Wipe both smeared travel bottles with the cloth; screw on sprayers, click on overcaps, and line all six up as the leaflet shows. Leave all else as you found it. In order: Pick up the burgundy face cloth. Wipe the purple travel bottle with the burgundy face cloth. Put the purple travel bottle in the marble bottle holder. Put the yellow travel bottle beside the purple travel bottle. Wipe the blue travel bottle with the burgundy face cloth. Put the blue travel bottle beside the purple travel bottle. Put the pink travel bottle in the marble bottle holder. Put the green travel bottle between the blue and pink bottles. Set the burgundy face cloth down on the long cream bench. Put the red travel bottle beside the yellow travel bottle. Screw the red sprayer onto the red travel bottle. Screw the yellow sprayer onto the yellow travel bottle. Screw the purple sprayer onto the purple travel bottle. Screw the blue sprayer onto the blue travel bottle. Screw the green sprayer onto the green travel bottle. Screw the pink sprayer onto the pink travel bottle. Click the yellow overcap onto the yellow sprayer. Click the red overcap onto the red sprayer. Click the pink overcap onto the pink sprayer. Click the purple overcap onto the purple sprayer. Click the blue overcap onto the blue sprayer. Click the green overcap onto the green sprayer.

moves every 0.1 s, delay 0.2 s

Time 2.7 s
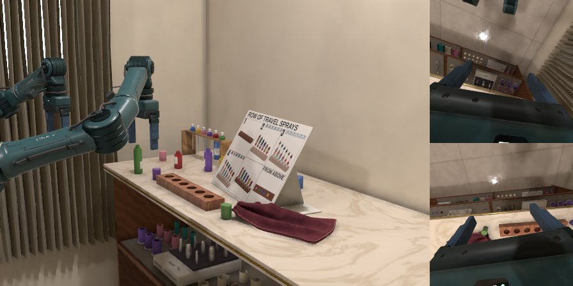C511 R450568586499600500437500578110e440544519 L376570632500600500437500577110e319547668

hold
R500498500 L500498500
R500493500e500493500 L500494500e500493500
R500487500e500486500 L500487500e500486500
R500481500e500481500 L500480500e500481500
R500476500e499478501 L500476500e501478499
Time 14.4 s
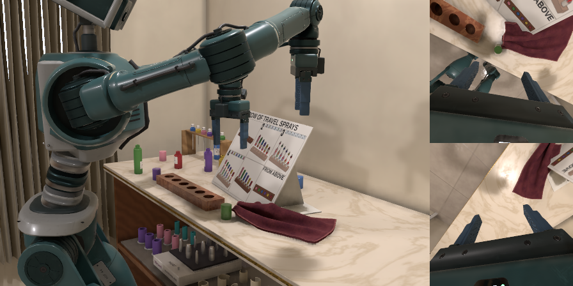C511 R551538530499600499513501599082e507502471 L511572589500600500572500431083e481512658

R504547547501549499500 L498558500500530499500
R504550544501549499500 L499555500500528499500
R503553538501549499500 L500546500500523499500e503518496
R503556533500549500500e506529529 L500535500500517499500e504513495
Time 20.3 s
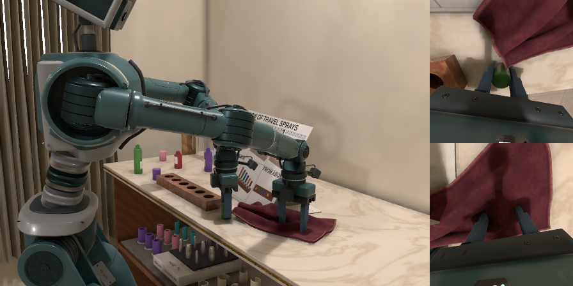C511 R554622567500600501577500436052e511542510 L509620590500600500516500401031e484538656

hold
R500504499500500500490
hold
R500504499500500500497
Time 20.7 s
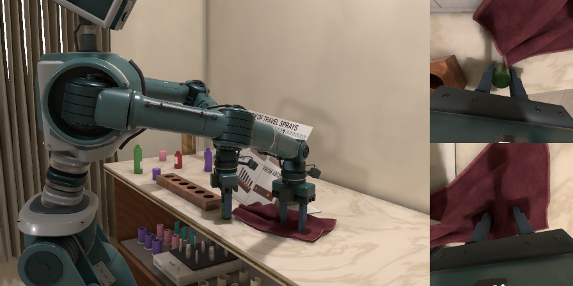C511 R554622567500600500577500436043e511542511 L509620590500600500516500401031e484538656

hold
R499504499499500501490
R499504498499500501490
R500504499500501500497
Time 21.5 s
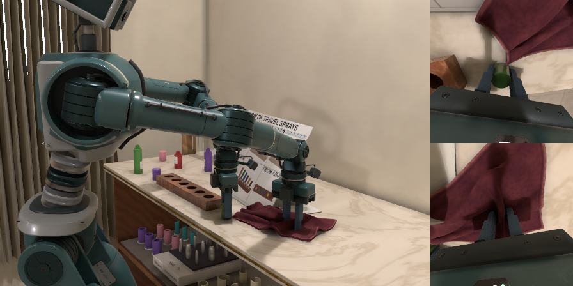C511 R554622567500600500576500435020e511542510 L509620590500600500516500401031e484538656

hold
R500504498500500501494
R500503498500500501494
hold
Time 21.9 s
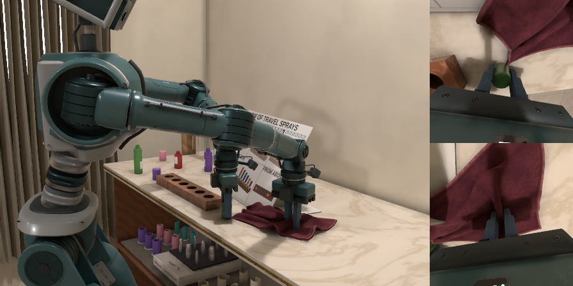C511 R554622568500600500576500436009e511542511 L509620590500600500516500401031e484538656

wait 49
R500503497
R503501490
R507500481
R510498476
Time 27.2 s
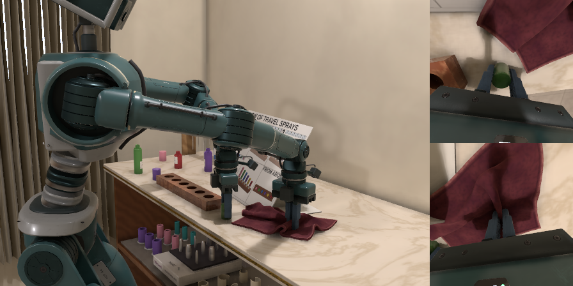C511 R554622567500600500577500436007e511542510 L509620590500600500516500401031e484538656

R510496476
R510495477
R509495479
R506497486
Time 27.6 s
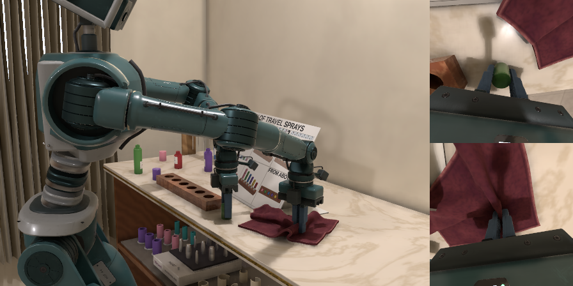C511 R557621558500600500576500436007e513541504 L509620590500600500516500401031e484538656

hold
hold
hold
hold
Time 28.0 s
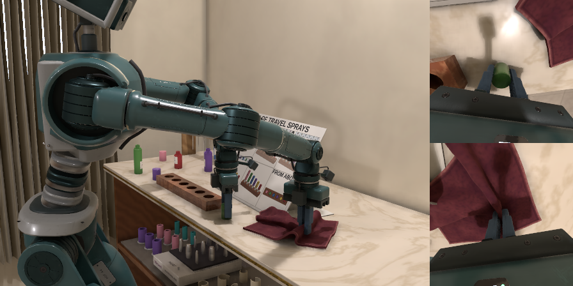C511 R559620553500600500576500436007e513540500 L509620590500600500516500401031e484538656

L500500500500500500515
hold
hold
hold
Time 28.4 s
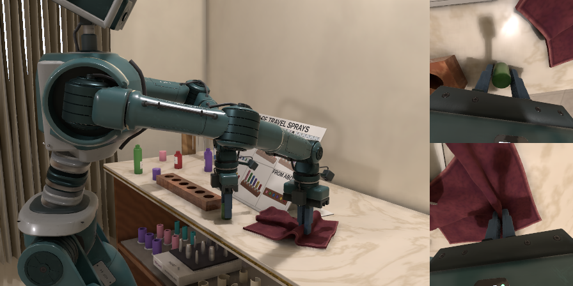C511 R559620553500600500576500436007e513540500 L509620590500600500516500401040e484538656

L500498500
L500484500
L500468500
L500461500
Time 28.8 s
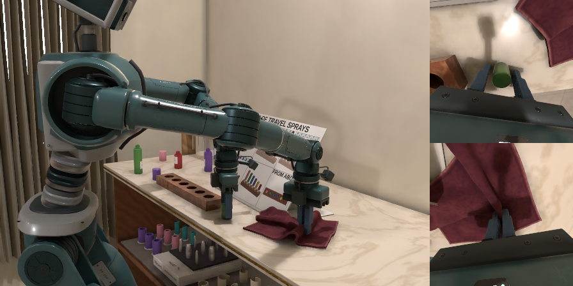C511 R559620553500600500576500436007e513540500 L509620590500600500516500401046e484537656

L499465500
L500479500
L500493500
hold
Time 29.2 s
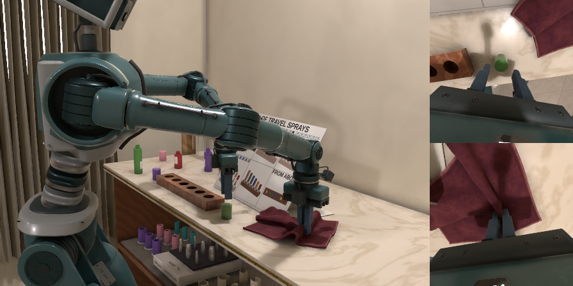C511 R559620553500600500576500436007e513540500 L509605590501600500516500401046e483531658

hold
hold
hold
L499500499
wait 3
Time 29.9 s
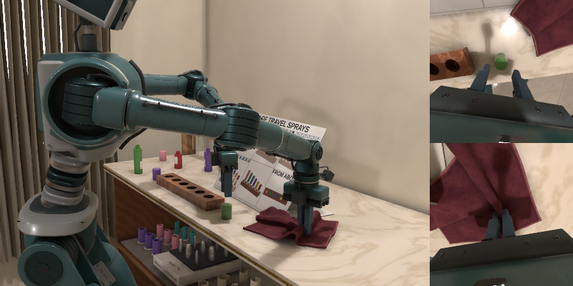C511 R559620553500600500576500436007e513540500 L508604590500600500516500401046e483530658

R500500499 B500501500
R501500498 B499503499
R502500496 B499506498
R503500494 B498509498
R503500492500499500500 B498511497
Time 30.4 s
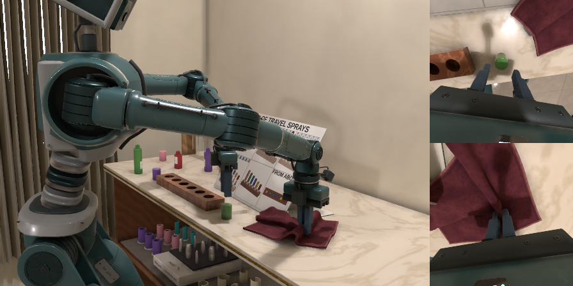C511 R559620553500600500576500435007e513540500 L508604591500600500516500401046e483530659

R504500491 B498513496
R504499490500499499500 B498514496
R505500490 B497515496
R504500490500499500500 B497514496
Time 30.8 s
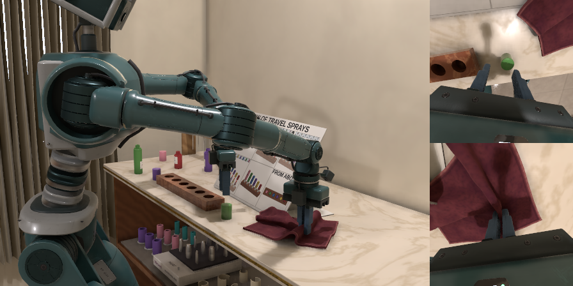C511 R559620553500600500576500435007e511540501 L507604594500600500515500401046e482530662

R503500490 B498513496
R503500491 B498511497
R503501494500499500500 B498509497
R502500496 B499507498
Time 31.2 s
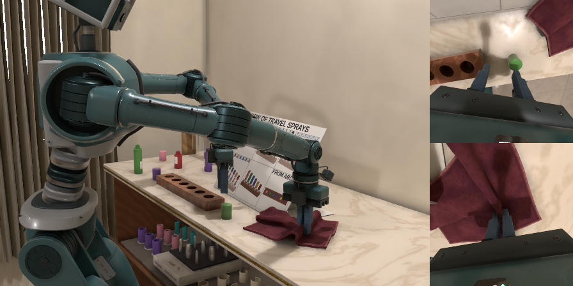C511 R559620553500600500576500435007e509539503 L506604599500600500514500401046e482530667

R501500497 L500500500
hold
hold
hold
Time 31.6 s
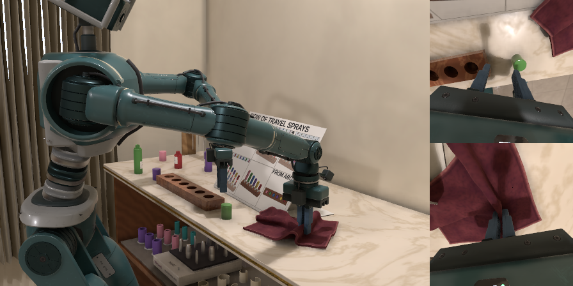C511 R559620553500600500577500436007e508539504 L506604601500600500513500401046e482530670

hold
hold
L501489514499497500500
L502479530496491500500
L503474547492480502500
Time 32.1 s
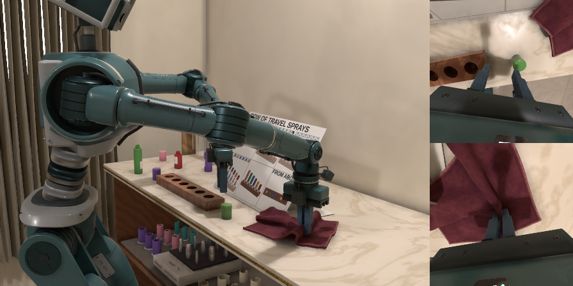C511 R559620553500600500577500436007e508539504 L506604601500600500513500401046e482530670

L503476556488470504500
L504477561486464506500
L503477563486463507500
L503477563486464509500e447495524
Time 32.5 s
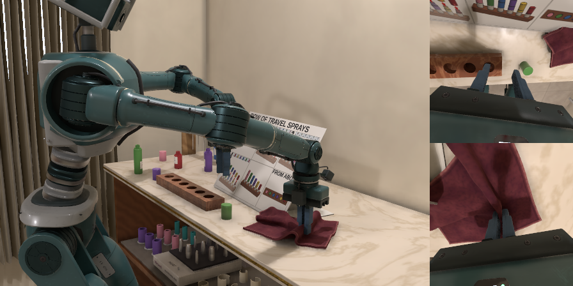C511 R559620553500600500577500436007e508539504 L507595618499599489539490408046e465527686

L504476563486465512500
L504476562486466514500
L503477562486467515500
L503477562487468517500
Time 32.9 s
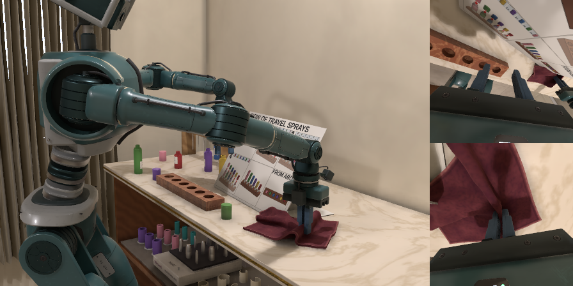C511 R559619553500600500576500436007e508539504 L508585644498595468581483444046e442525696

L503478562487468519500
L504485560487469520500
L503498556487471522500
L502526535487472524500e523507495
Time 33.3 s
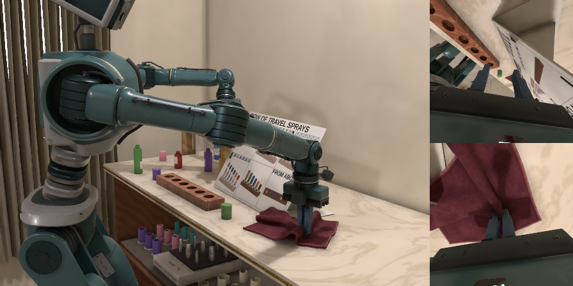C511 R559620553500600500577500436007e508539504 L509575671497586448600499492046e435525698

L502551513487473525500e526514493
L501556501490478522500
L501545498492484517500
L500525498496491510500
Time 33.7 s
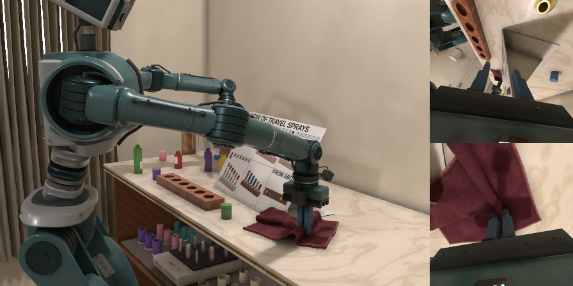C511 R559620553500600500577500436007e508539504 L509583686496572431589534530046e444528696

L500509499
hold
hold
hold
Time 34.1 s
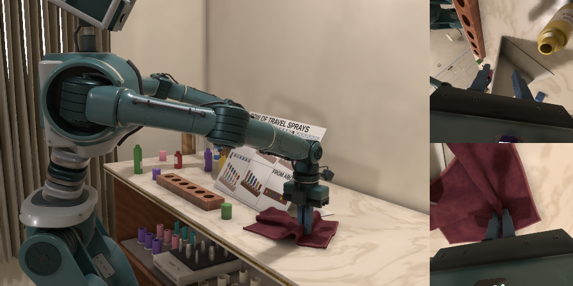C511 R559620553500600500577500436007e508539504 L509596686495566425577550540046e449534694

hold
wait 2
L502501490
L504503481
L505505476
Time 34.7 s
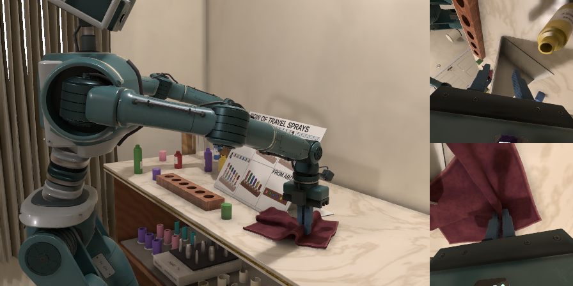C511 R559620553500600500577500436007e508539504 L510595685495567426577550540046e449534694

L504505477
L504505477
L503504480
L502502487499500500500
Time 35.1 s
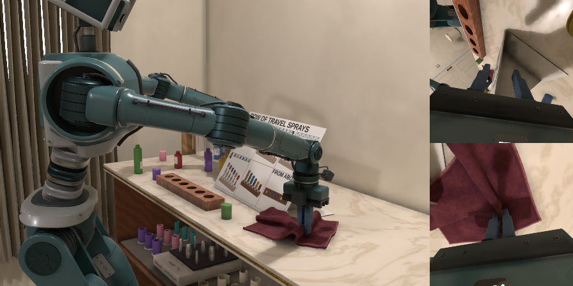C511 R559620553500600500577500436007e508539504 L511597676495567426577550540046e448534694

L501501495
hold
L500500500500500500460
L500500500500500500460
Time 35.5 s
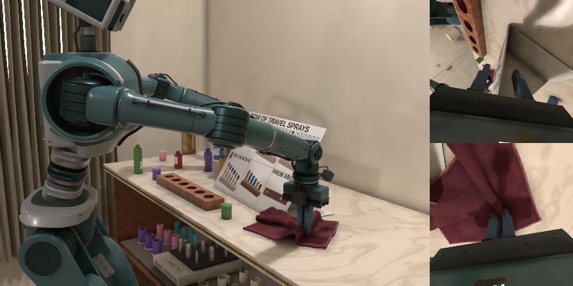C511 R559620553500600500577500436007e508539504 L512598671495566425577550539046e447534694

L500500500500500500460
L500500500500500500463
hold
hold
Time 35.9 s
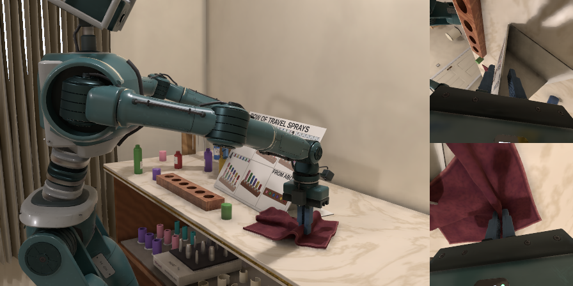C511 R559620553500600500577500436007e508539504 L512598671495566425577550539023e447534694

hold
L500500501
hold
hold
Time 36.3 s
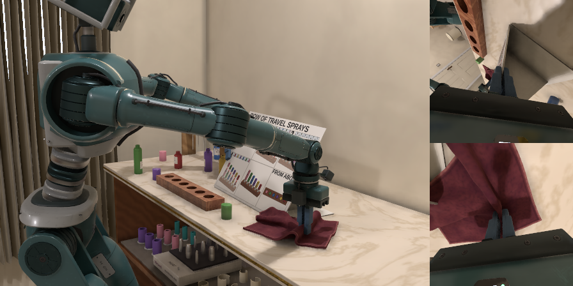C511 R559620553500600500577500436007e508539504 L512598671495566425577551539003e447534694

R502500494 L500500504
R505500487 L499500507501501499500
R507499483 L499500509501502499500
R506499484 L499500508
R506500485 L498500508501502500500
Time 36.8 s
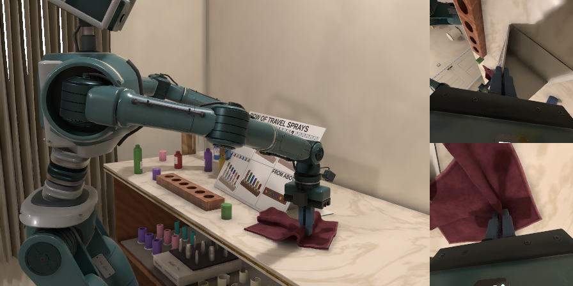C511 R560620551500600500576500436007e508539503 L512598672495566425577551539003e448535694

R506500484 L498500508
R506500484 L499500508501502500500
R506499484 L499500508501502499500
R506500484 L499500508501502499500
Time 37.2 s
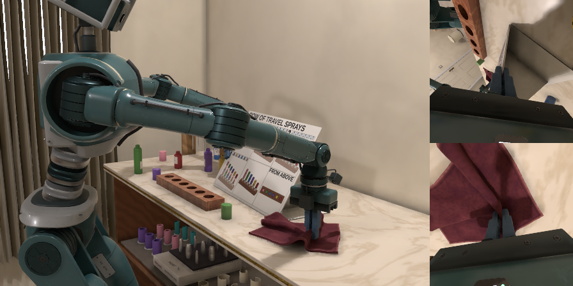C511 R563619544500600500577500436007e507539499 L511598676493566425578551537003e449535694

R506500484 L498501509501502500500
R506500484 L499501508500502500500e507499497
R506499484 L499501508501502500500
R506499484 L499500508501502499500
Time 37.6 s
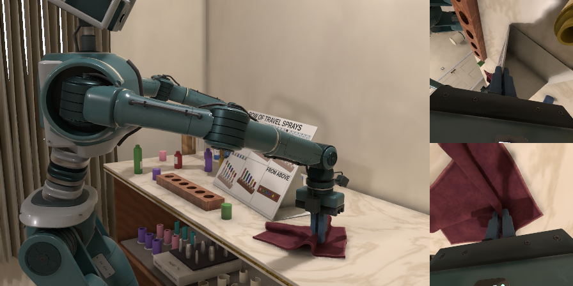C511 R566619537500600500577500436007e507539497 L511598679491566425579550535003e451536693

R506500486 L498500508
R504500491 L499500505501501499500
hold
hold
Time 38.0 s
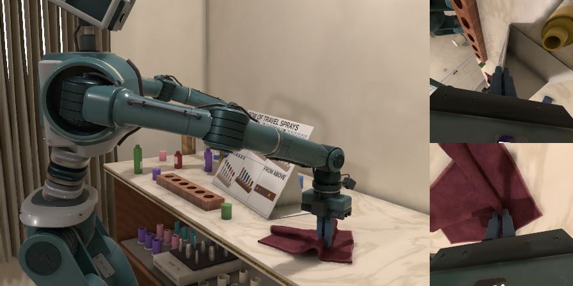C511 R568619531500600500577500436007e507540495 L510598682489566425579551533003e453536692

hold
hold
R501482498 L500501501501501500517
R502462496 L500501501501501500531
R504447493
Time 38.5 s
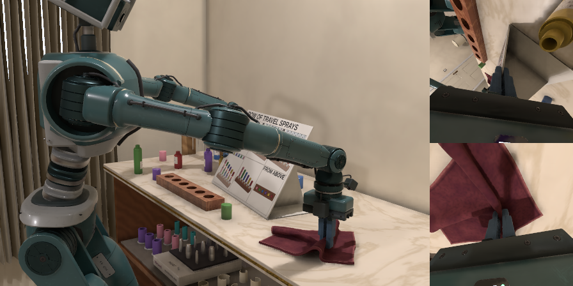C511 R568619530500600500577500436007e507540494 L510598683489566425580551533003e453536692

R502443493501501500500 L500499500500500499527
R500441493508503501500
R496441492515506502500 L499499502
R489442488520509503500 L495495510501500500500
